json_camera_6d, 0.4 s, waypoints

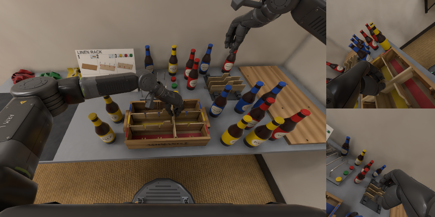R 262 -238 497, 0 56 83, -5 -83 56, 22, tips 15 28 124, 21 65 126, 4 65 126, -12 66 122, -28 68 109. L 50 27 603, 5 64 76, -100 4 4, 0, tips 15 -40 125, 21 -56 125, 3 -55 124, -12 -51 122, -27 -53 110. Base. Head 0 52. Camera 1414, 0 -61 -79
{"right": {"position": [0.262, -0.238, 0.497], "rotation": [-0.999, 0.036, -0.027, -0.045, -0.826, 0.562], "gripper": 0.022, "thumb": [0.015, 0.028, 0.124], "index": [0.021, 0.065, 0.126], "middle": [0.004, 0.065, 0.126], "ring": [-0.012, 0.066, 0.122], "little": [-0.028, 0.068, 0.109]}, "left": {"position": [0.050, 0.027, 0.603], "rotation": [0.009, 0.766, -0.643, -0.998, 0.042, 0.035], "gripper": 0.000, "thumb": [0.015, -0.040, 0.125], "index": [0.021, -0.056, 0.125], "middle": [0.003, -0.055, 0.124], "ring": [-0.012, -0.051, 0.122], "little": [-0.027, -0.053, 0.110]}, "base": [0.000, 0.000, 0.000], "head": [0.001, 0.900]}

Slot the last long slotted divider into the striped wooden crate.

{"right": {"position": [0.263, -0.238, 0.497], "rotation": [-0.999, 0.037, -0.026, -0.045, -0.826, 0.562], "gripper": 0.022, "thumb": [0.015, 0.028, 0.124], "index": [0.021, 0.065, 0.126], "middle": [0.004, 0.066, 0.126], "ring": [-0.012, 0.066, 0.122], "little": [-0.028, 0.068, 0.109]}, "left": {"position": [0.050, 0.034, 0.613], "rotation": [0.011, 0.776, -0.630, -0.999, 0.042, 0.034], "gripper": 0.000, "thumb": [0.018, -0.051, 0.121], "index": [0.021, -0.049, 0.123], "middle": [0.004, -0.051, 0.122], "ring": [-0.013, -0.051, 0.122], "little": [-0.027, -0.053, 0.110]}, "base": [0.000, 0.000, 0.000], "head": [-0.002, 0.900]}
